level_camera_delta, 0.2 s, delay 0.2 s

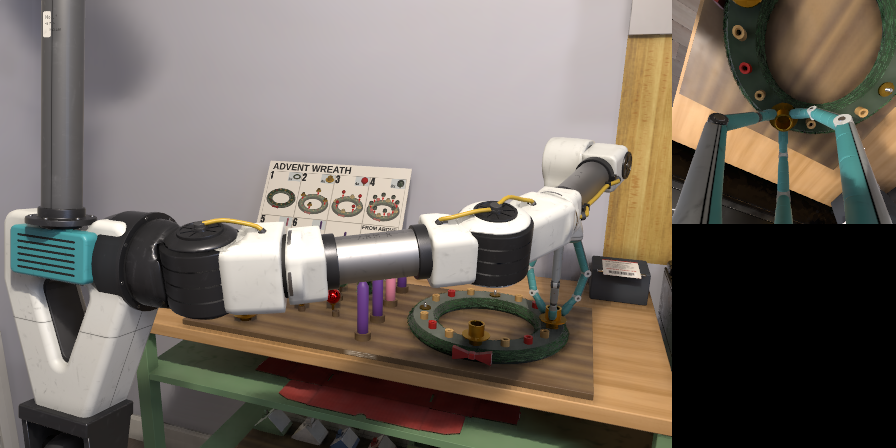R 414 451 1052, 0 100 0, 37 0 93, 24, tips 0 -19 199, 16 7 199, -17 8 199. Base. Camera 1371, 0 25 97, 100 1 0

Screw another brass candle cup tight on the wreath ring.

R500499500500393500506t500497500i503501500m497503500 B500500500
